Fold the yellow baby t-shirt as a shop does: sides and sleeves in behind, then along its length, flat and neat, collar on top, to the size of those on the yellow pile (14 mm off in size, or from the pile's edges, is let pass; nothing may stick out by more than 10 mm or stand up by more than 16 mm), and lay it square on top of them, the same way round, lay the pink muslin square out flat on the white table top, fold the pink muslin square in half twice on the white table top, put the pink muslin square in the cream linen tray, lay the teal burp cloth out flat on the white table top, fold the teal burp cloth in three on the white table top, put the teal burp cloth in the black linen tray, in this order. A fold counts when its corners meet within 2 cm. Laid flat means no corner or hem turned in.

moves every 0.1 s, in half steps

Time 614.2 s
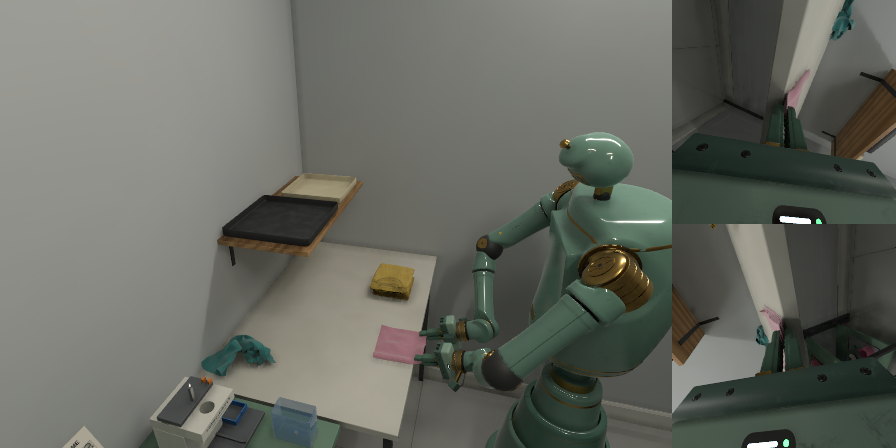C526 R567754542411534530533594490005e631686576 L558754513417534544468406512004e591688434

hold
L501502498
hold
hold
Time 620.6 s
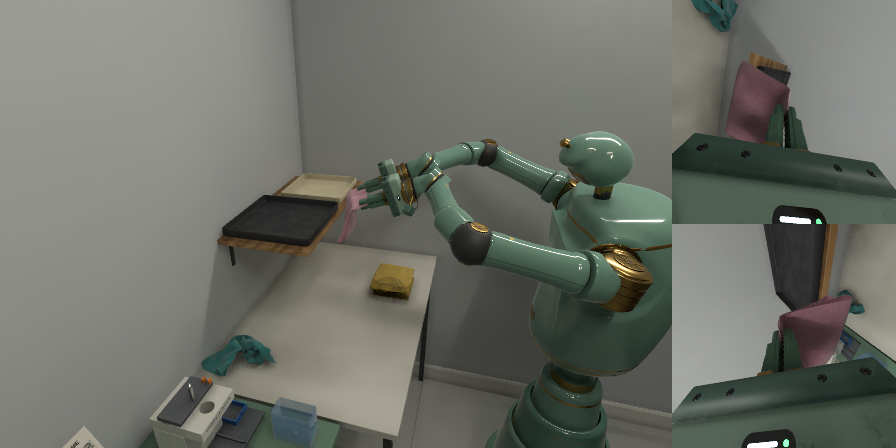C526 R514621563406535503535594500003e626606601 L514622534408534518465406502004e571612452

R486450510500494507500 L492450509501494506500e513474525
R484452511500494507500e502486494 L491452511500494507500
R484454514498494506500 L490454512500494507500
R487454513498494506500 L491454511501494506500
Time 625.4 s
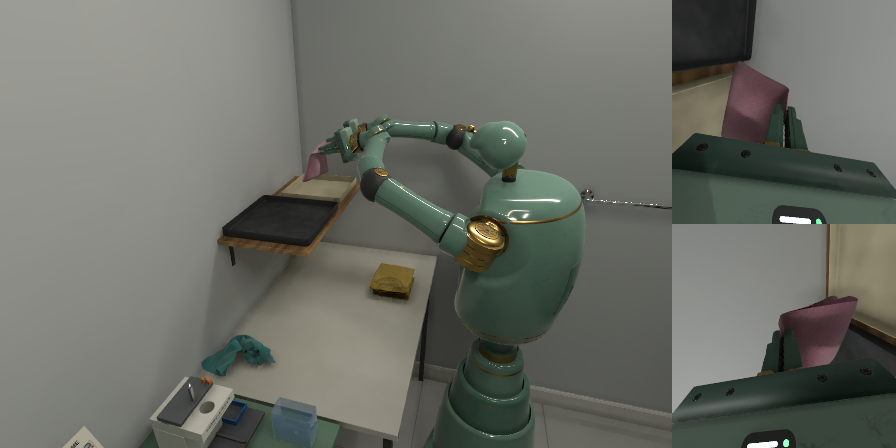C526 R489604645407528522527596494003e611602641 L483604616411528536473404507004e524604525

B520497486
B519497486
B518497487
B516497488
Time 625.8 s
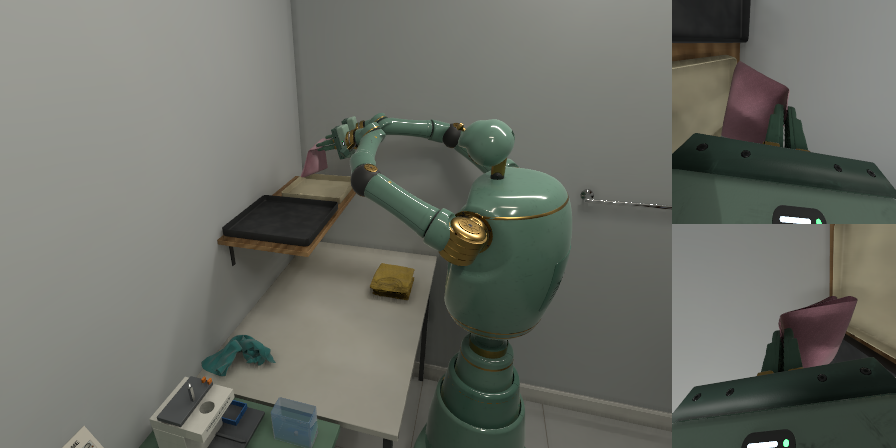C526 R488604658408528527527596493003e610602648 L481604629413528541473404508004e518604535

B515497489
B514498490
B512499492
B510499493
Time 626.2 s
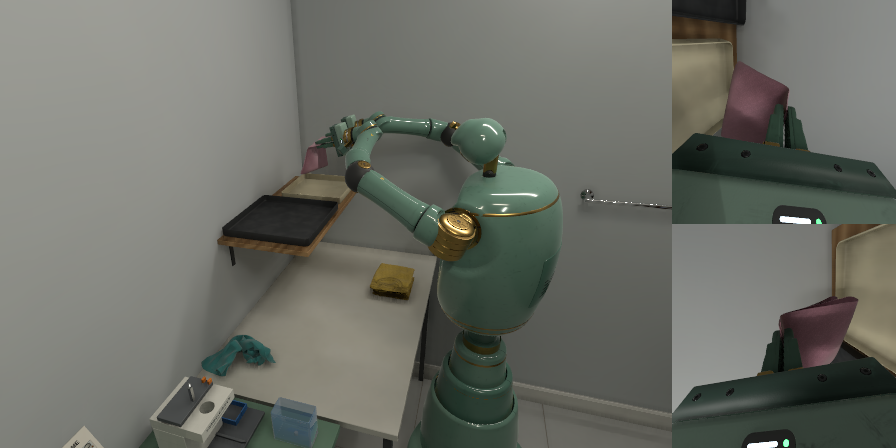C526 R488604666409528529527596492003e609602652 L480604638414528543474404509004e514604543

B508498494
B507499495
B505499496
B503499497
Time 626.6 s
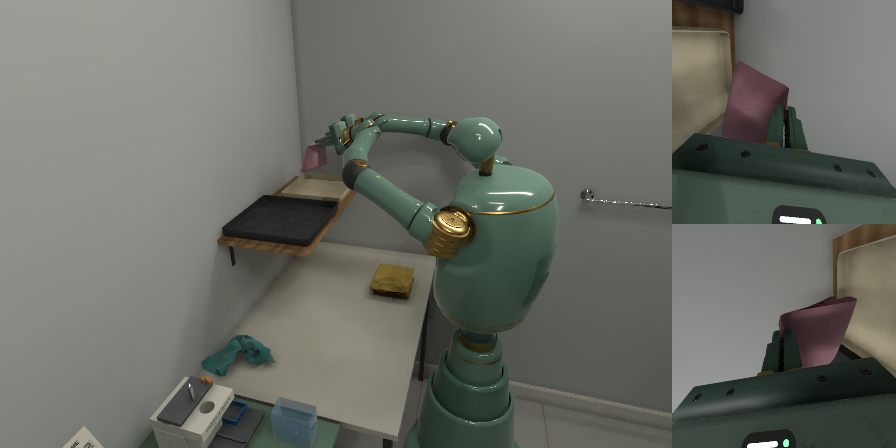C526 R488604670409528531526596492003e609602655 L479604642415528544474404509004e512604547

hold
hold
hold
hold
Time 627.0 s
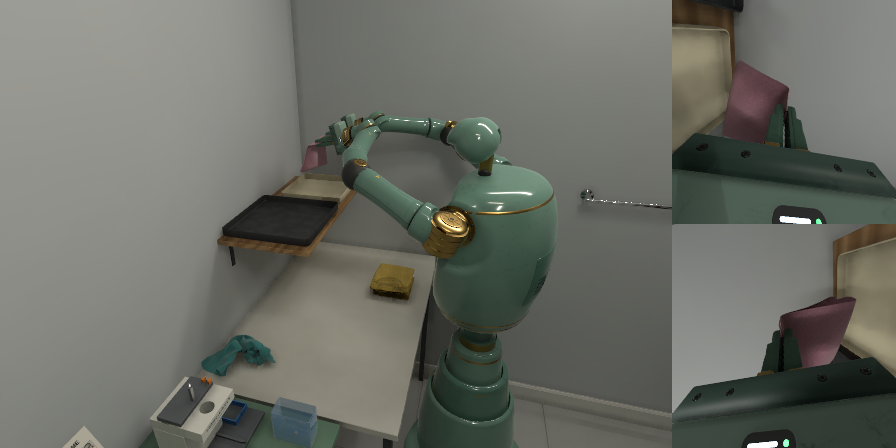C526 R488604671409528531526596492003e609602655 L480604642415527545474404509004e512604547

hold
hold
hold
R497500501 L497502501
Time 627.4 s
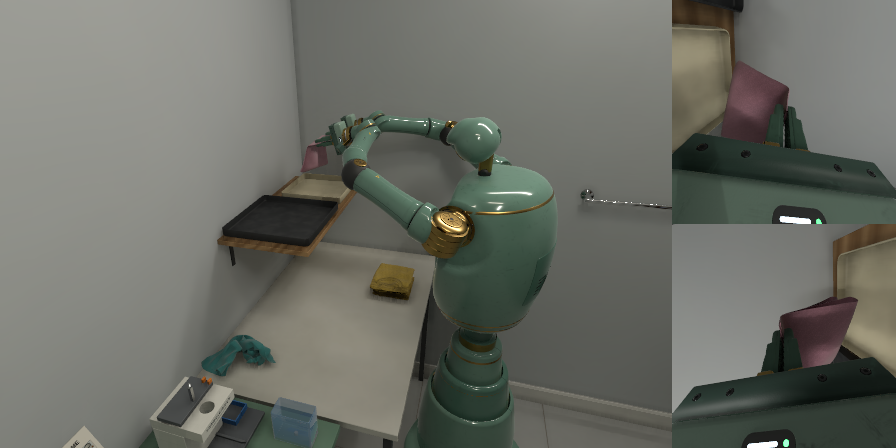C526 R488604671409528531526596492003e609602655 L480604642415528545474404509004e512604547

R491502503503498499500 L491506503503498499500
R484504506506496499500 L487510506506496499500
R481504507506496499500 L485510505506496499500
R480506506504496500500 L485512505504498500500
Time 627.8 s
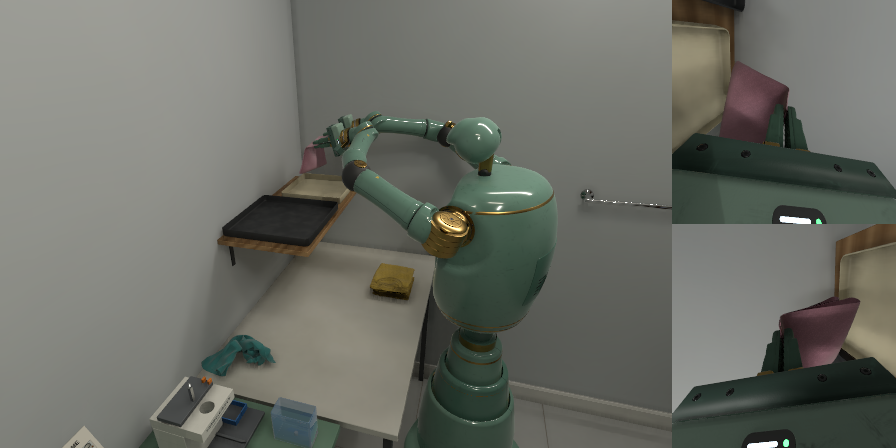C526 R485605672409528530527596495003e606603654 L477606644414527543473404506004e513606548

R480506506506496502500 L484512506504496500500
R480506506507496500500 L483512508507496500500
R480506509507496500500 L484514506507496500500
R481508507506496499500 L484516506507496500500
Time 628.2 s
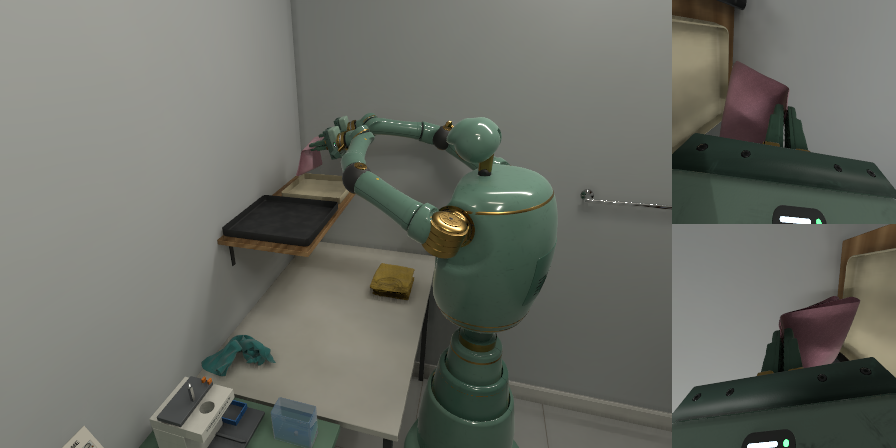C526 R480607674408526528528596500003e602606652 L473609645413525542473404501004e513608550

R481508507506496499500 L485516505506496499500
R481508507507496500500 L487516506508496498500
R481510507508494498500 L487518506508496498500
R480512506508494498500 L486522507508494498500
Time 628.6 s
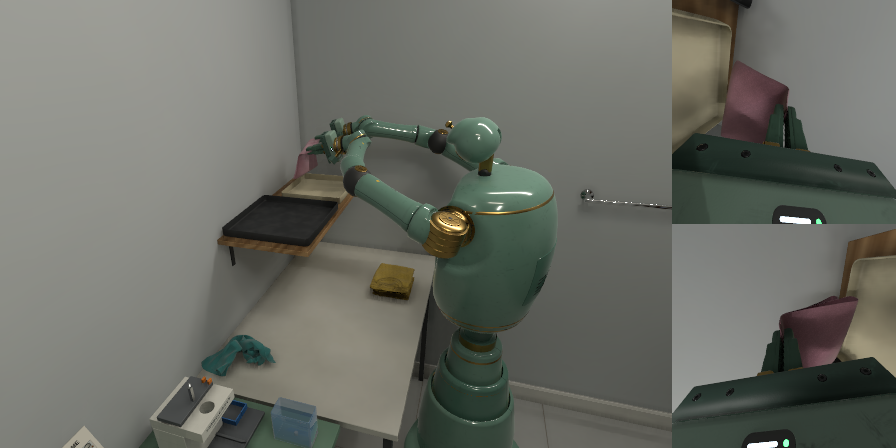C526 R476609675407526526529596506003e597609649 L470613647412524541472404495004e514611552

R480514506510494499500 L486524507508494498500
R480516506510494499500 L486524507510494499500
R480516509510496499500 L487524506510494499500
R480516506508496498500 L487524506508494498500
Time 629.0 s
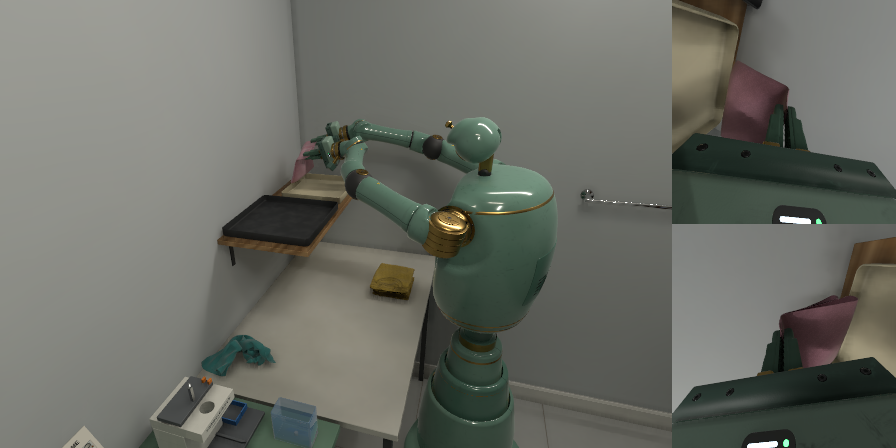C526 R471612677406526524529595514003e591614646 L466618649410523538471405488004e515615554

R483518504508496498500 L490524505508496498500
R489518502 L493524503
R495516504504498500500 L496520502504498500500
R497514501 L499518502
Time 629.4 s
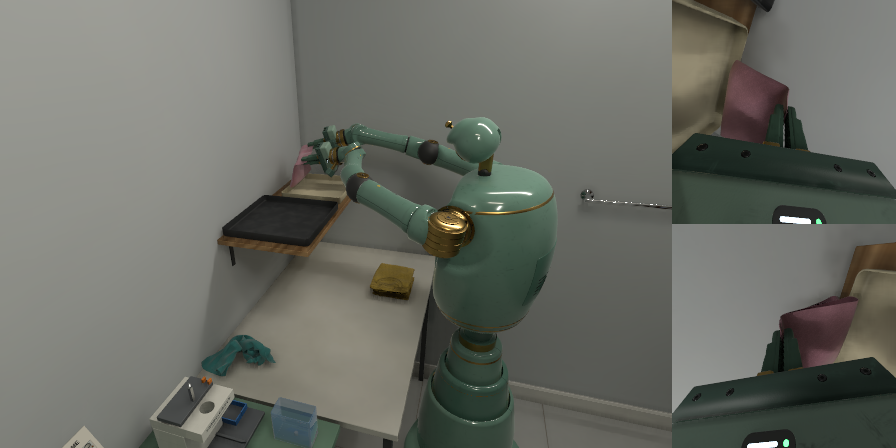C526 R469617678406525523530594519003e587617642 L464624650410522537470406483004e516618556

R500514500 L500518500
R501516498 L501516498
R501514498 L499516497
R501514498 L501514498
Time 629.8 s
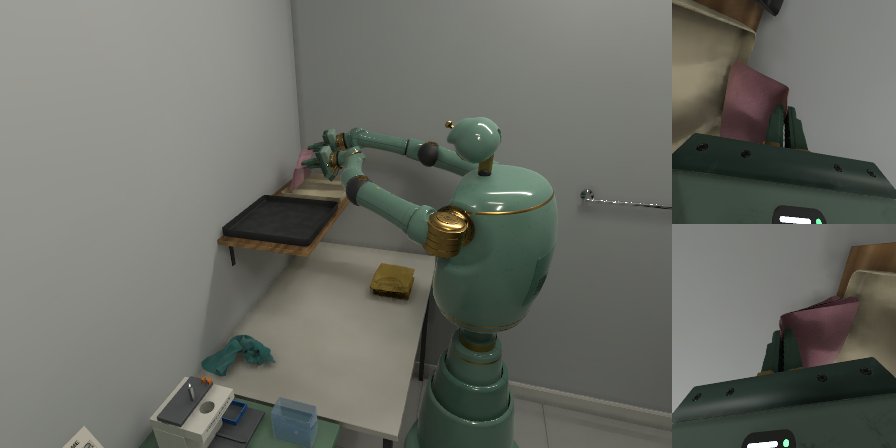C526 R468620678406525523530594519003e588619643 L464628650410522537470406482004e515621556

R501514498 L501514498e498500499
R501514498 L501512498
R503512499 L501512498
R504510500 L503512499
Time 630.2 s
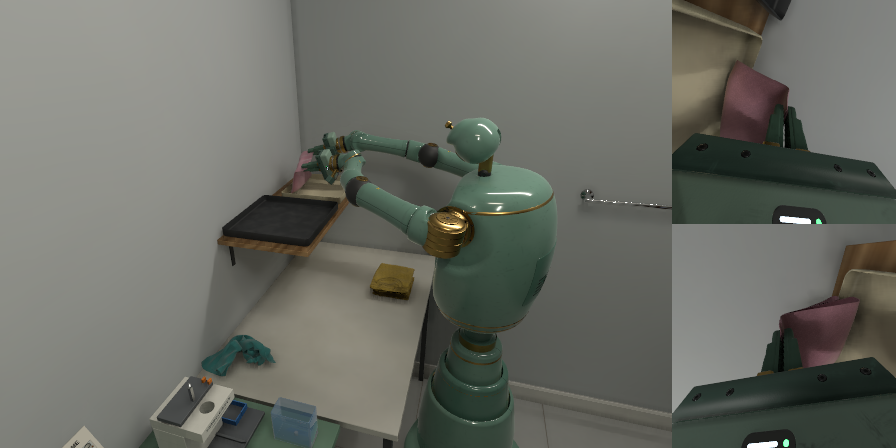C526 R468623678406525523530594519003e588620645 L464631650410522537470406482004e515621556

R506512499498500499500e507494507 L506510499498500499500
R509512497 L509510497499502497500
R512510496499502497500 L512508496499502497500
R515508495498502496500 L513508494498502496500
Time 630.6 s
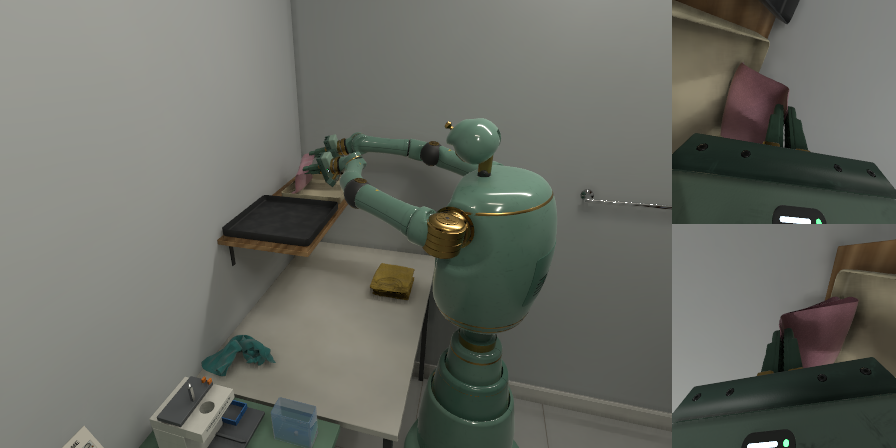C526 R470626678406526523531593518003e591619647 L466633649410523538469406483004e514622555

R516510494498502496500 L513508494497502498500
R515508495499502497500 L510506495498502499500
R510506495 L508504498
R507502497498500499500 L506502499
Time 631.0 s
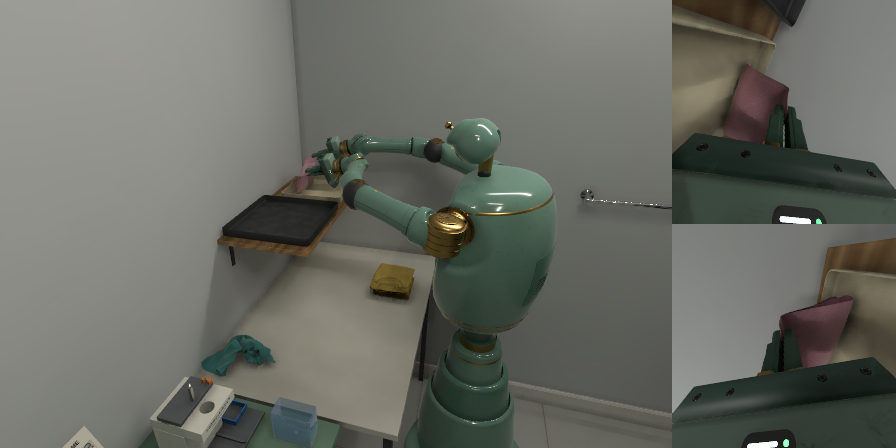C526 R472628677407528524533593517003e594617649 L468635649411525538468407485004e513623554

R503500499
hold
hold
R501498498
hold
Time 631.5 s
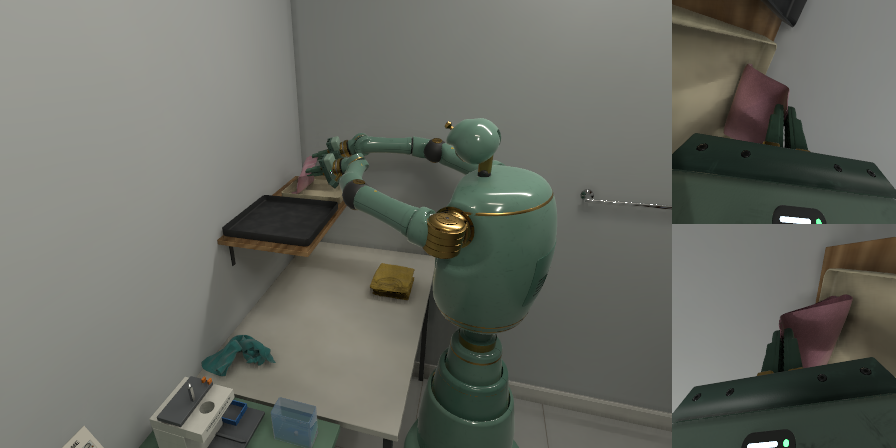C526 R473628677407529524533593516003e594617650 L468635649411525538468407485004e513623554

hold
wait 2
R501500498 L501500498499500497500
R503502499498502499500 L502502497498502496500
R504506498 L504502498497502498500
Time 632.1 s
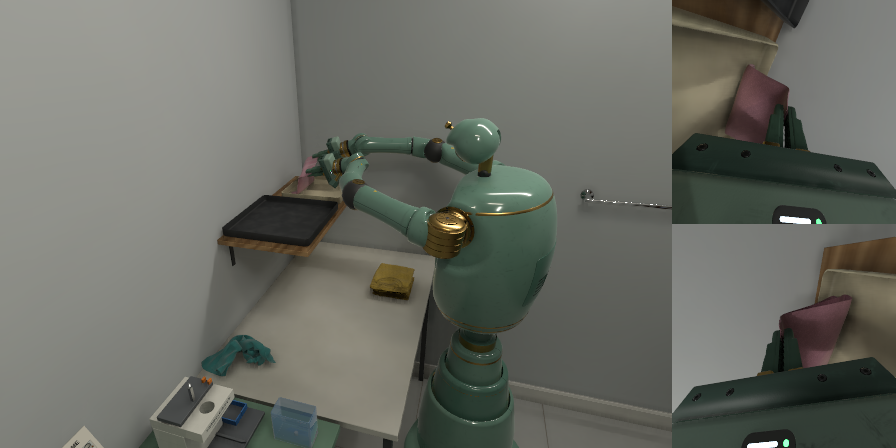C526 R473629677408529524533593515003e595617650 L468635649412527539466407486004e512623554

R504506498498502496500 L505504496497500498500
R504506498 L505504496497500498500
R506504499497500498500 L505504496495502497500
R506504499498502496500 L507504497496502495500
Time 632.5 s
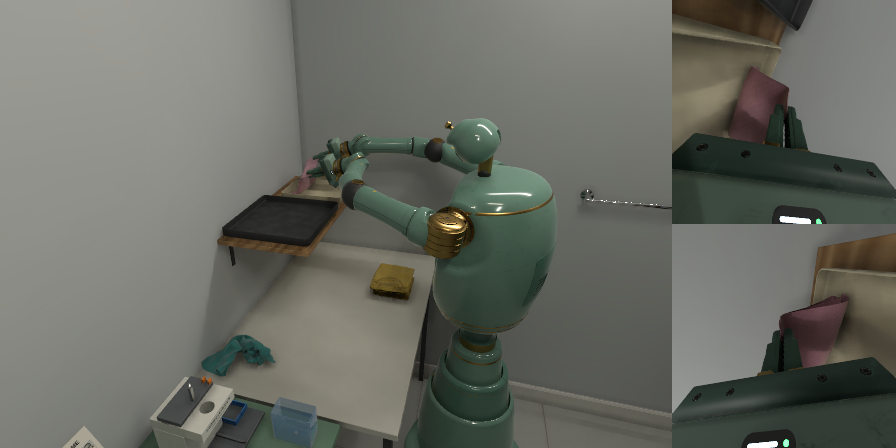C526 R474630677408532524536593513003e595617650 L469636648413530539464407490004e512623553

R508504498496502495500 L507502497499502494500
R509504497498502496500 L508502495499502494500
R512502496499502494500 L510502495499502494500
R512502496499502494500 L512502496499502494500
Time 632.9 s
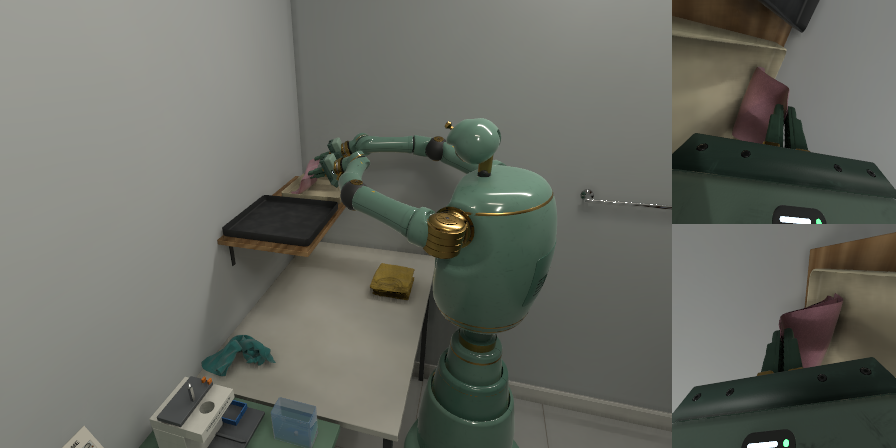C526 R475631676410536525539591511003e596616651 L471637647415534540460409491004e511622552

R515502495497502493500 L512502496498502496500
R515504495497502493500 L512502496496502495500
R515504495497502493500 L512502496497502493500
R512506496497504493500 L510504495497502493500
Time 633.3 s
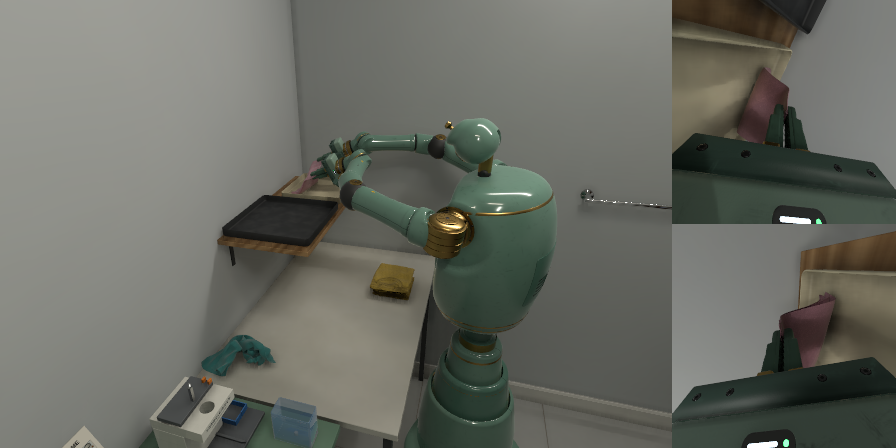C526 R478632676412540526543590508003e598614652 L473638647416538540457410494004e511622552

R514506497497504493500 L510504495497502493500
R515508495495504492500 L512506496495504492500
R517508496495504492500 L512504496495504492500
R515508495495504492500 L511506498495504492500
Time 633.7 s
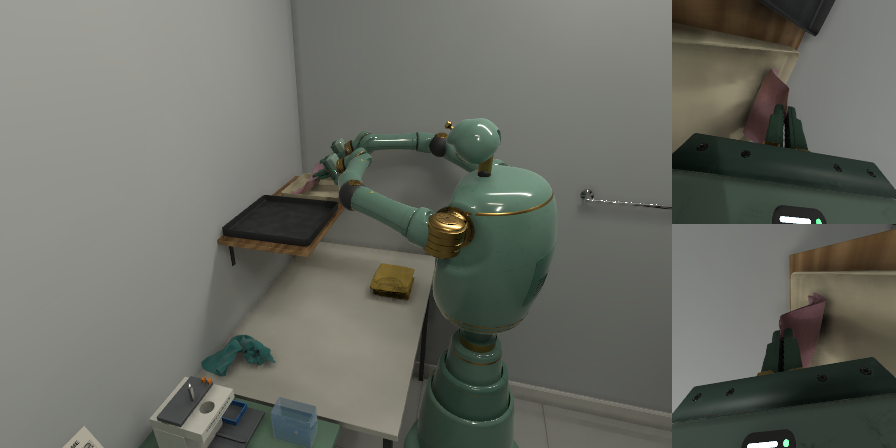C526 R481634675415546527548587504003e600613653 L475639646420544541451413498004e510622551

R513508494497504493500 L509504497497504493500
R510506495497502493500 L509506497497502493500
R507504497496502495500 L507504497498502496500
hold
